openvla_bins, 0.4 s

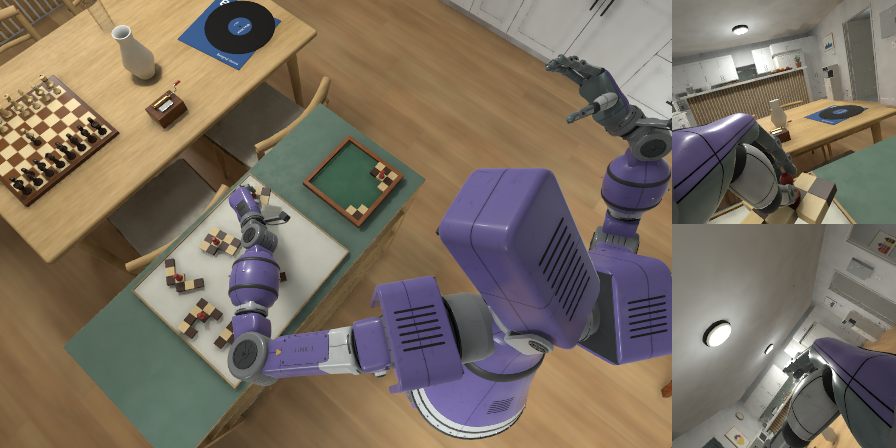R 444 -259 733, -97 10 -23, -13 -99 11, 96, tips 15 -12 123, 21 106 124, 4 106 125, -13 107 122. L -244 -83 1123, 2 -19 98, 65 74 14, 9, tips 15 -33 124, 24 -57 126, 6 -56 125, -10 -37 59. Base. Camera 1134, 2 -35 -94

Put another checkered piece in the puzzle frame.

128 128 128 128 128 128 255 128 128 128 128 128 128 128 128 128 128 128 128 130 126 125 128 128 128 0 128 128 128 128 128 128 128 128 128 128 128 128 128 128 128
